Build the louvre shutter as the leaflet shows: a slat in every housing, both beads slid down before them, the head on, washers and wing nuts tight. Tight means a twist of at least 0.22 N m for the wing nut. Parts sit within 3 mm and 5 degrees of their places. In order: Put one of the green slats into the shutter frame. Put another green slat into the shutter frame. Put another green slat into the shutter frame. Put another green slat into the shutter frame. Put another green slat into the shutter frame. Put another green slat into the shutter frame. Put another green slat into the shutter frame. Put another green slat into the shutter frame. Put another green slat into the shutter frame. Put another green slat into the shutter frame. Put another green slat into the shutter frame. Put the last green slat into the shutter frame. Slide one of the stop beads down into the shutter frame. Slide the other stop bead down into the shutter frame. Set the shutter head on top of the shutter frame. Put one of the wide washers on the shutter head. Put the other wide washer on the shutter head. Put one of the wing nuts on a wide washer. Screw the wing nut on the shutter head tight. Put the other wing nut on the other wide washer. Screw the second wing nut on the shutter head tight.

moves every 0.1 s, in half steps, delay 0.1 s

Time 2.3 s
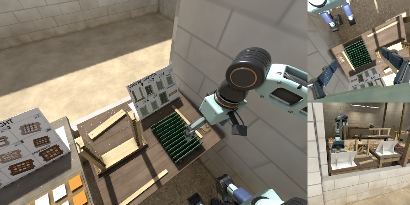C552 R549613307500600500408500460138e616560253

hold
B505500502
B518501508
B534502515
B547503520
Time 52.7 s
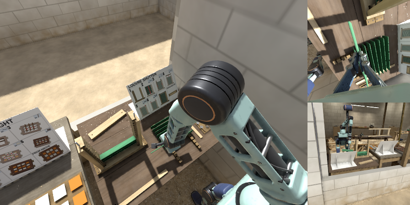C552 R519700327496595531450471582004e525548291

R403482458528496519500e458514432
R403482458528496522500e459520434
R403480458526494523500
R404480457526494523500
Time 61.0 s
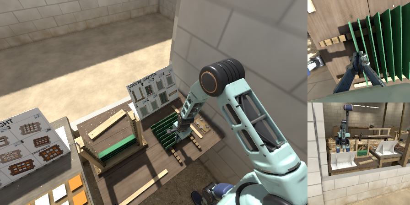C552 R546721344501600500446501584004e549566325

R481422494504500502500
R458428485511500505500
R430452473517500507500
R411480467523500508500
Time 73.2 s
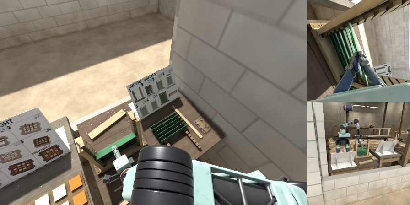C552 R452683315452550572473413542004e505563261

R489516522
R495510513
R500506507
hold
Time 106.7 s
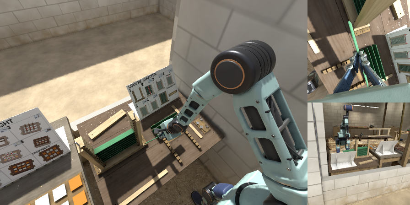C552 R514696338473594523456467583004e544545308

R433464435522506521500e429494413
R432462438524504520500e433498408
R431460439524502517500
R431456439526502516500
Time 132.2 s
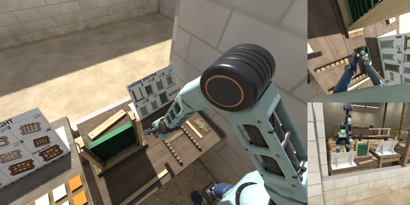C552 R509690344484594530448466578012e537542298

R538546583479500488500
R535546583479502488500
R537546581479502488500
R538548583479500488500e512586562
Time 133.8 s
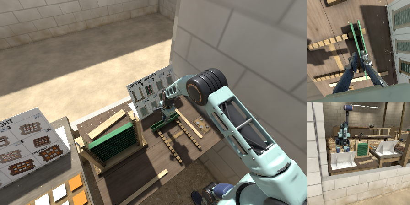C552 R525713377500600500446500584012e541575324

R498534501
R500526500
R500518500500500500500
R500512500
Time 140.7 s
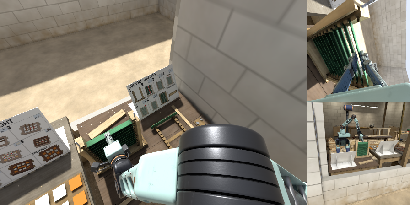C552 R450654319454550573472414542012e519540258

R517484476
R539474461497500500500
R566490476488500494500
R584522505478500486500
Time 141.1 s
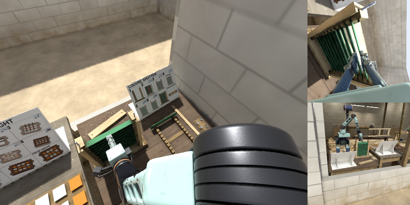C552 R455651314454552572472414543012e522536256

R591544529473498482500
R590550538473498482500
R590550538473500482500
R588550539473500482500
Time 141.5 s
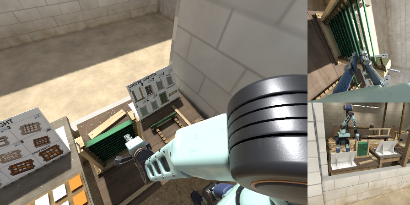C552 R475660319460570560462428558012e531530264

R586552543470500482500
R582554548471500483500
R579556554473500482500
R573556559475498481500
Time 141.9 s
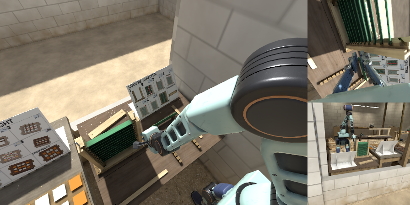C552 R493671328469585543454447571012e538529278

R563554566476500483500
R557556572477500484500
R551556577478500486500
R544558581480500485500
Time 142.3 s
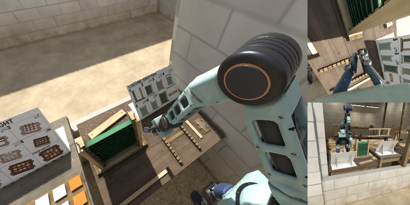C552 R507684343480594527448467579012e542536296

R537556584483500485500
R529556587483500485500
R524554588484502487500
R524554588486502488500e492586555
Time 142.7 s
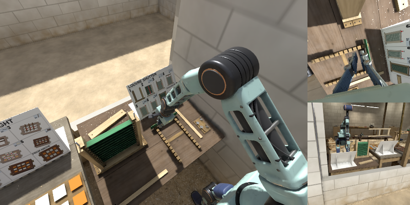C552 R515696361490599512446484583012e541550310

R524554588486500488500
R522554584488500489500
R515552563492500491500
R510548539497500495500
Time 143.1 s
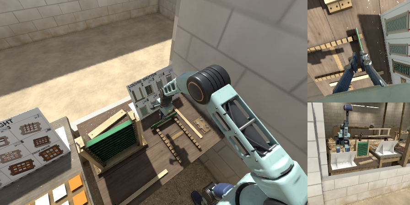C552 R520708379499600501445499584012e540570321

R501526516500500500500
hold
hold
R498500501
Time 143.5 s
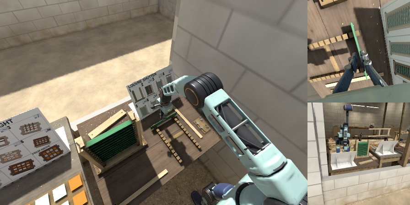C552 R521712382500600499445501584012e540580325

R498504501
R500516500
R499528498
R497532500
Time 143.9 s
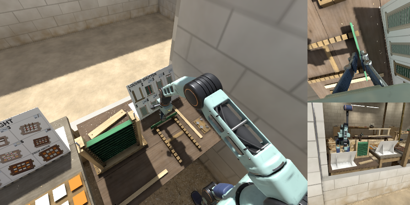C552 R521715382500600500445500584012e540581325

R499530498
R500522500
R500516500
R500508500
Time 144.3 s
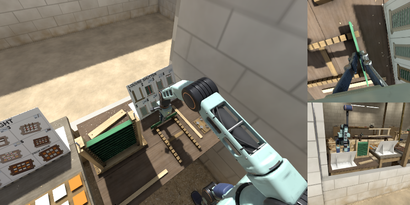C552 R521721382500600500445500584012e539587326

hold
hold
R501500502500500500488
hold
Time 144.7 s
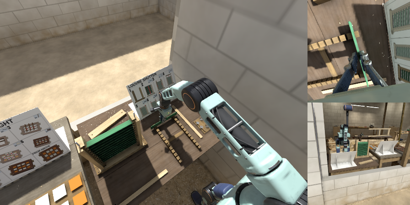C552 R521721382500600500445500584012e539587326

hold
hold
R500494500
R500468500
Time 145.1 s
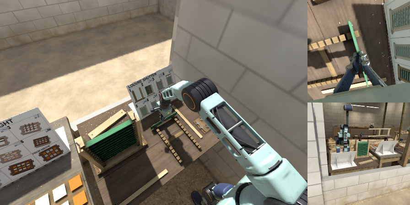C552 R521721382500600500445500584004e540587326

R500438500
R500424500
R499430498
R499458498
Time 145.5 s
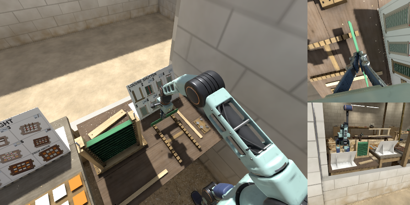C552 R521708382500600500445500584004e540577324

hold
hold
hold
R493484473507494503500
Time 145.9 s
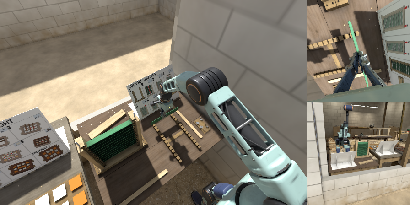C552 R521705382500600500445500584004e540574323

R484466443515488507500
R480454422518486509500
R479452417517484510500
R477450414518484512500
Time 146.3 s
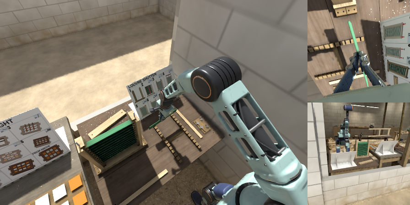C552 R518698370495599511439488578004e540560316

R473446409519486513500
R472444410519486513500
R467444411519488513500
R462444414519490513500
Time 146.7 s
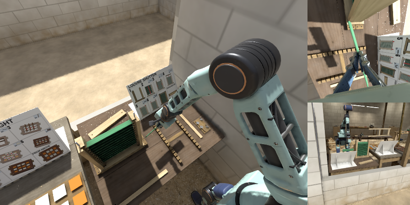C552 R511686351483595525433470568004e543542304

R462444417519490513500
R457440418520494515500
R452440421520496515500e488460413
R449440426520498515500e486466410
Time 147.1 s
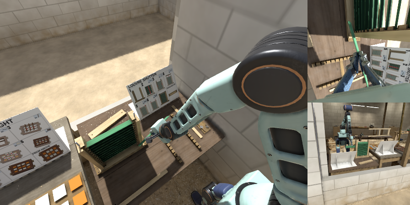C552 R502673333471588539434453558004e544531289

R446440433519502516500e492472415
R441436436518506519500e496476417
R436434440518508522500e497482422
R432436445518510522500e498488431
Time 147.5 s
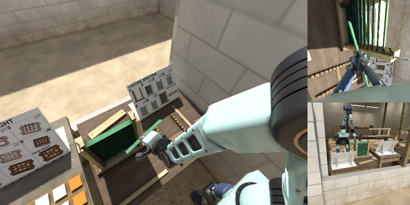C552 R490660318462577551442437551004e542524270

R426434449518512522500
R425434452515514521500
R425434452514514524500
R426436454516514523500
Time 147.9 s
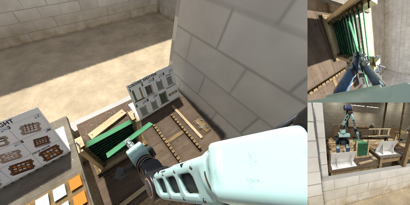C552 R474645308456563564458423548004e541522256

R429442461515512521500
R444472486509508513500
R460502513505504507500
R479510519
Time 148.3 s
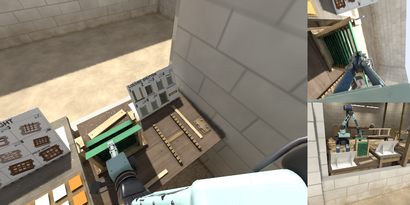C552 R460637302455552573471415543004e537524250

hold
hold
hold
R496506508501500502500
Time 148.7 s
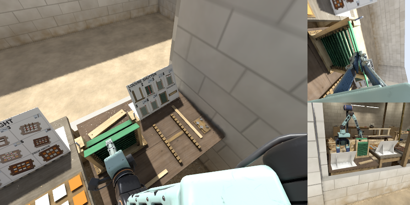C552 R458637304454551573472414543004e534526250

R491510516
R489514520501498502500
R488514518
R488514518
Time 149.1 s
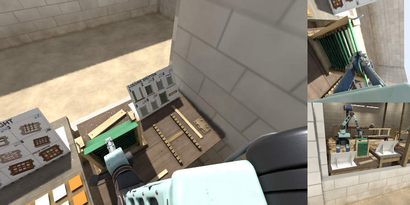C552 R457640307453550573473413542004e532528251

R487512519
R486514522
R486516525
R484520526
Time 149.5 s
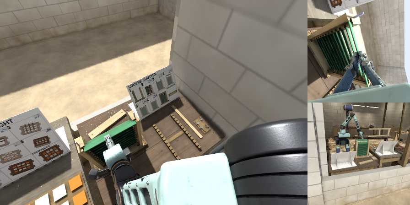C552 R454643312453550573473413542004e528531254

R482522527
R484522526
R486518522
R492512513
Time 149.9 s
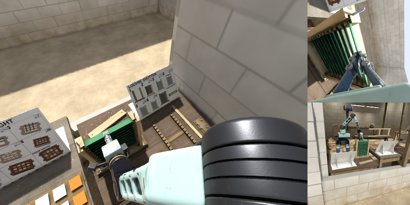C552 R450646318453549573473413541004e524535256

hold
hold
hold
R502504499498500501514
R502504499498500501506
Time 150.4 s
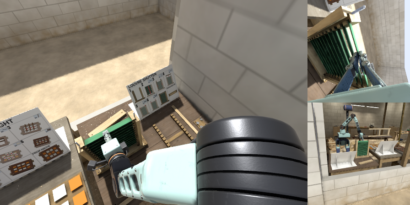C552 R449647319453550573473413541004e523536257

R502502499
hold
R510488486
R525472463
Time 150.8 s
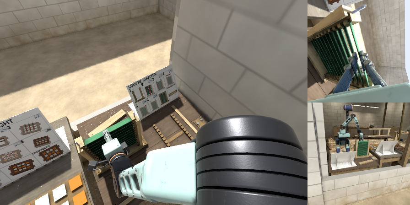C552 R450648319453550573473413542012e523536258

R543470453498498494522
R559484466496492483500
R565508489493486476500
R567530512492484471500
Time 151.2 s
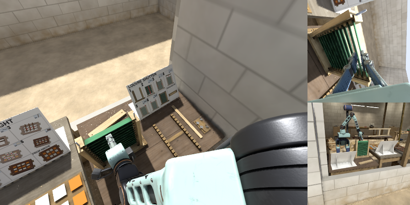C552 R458643311454554570467416543018e531529255

R563542524493482469500
R561544528492482467500
R563542527490482468500
R564542529490482468500
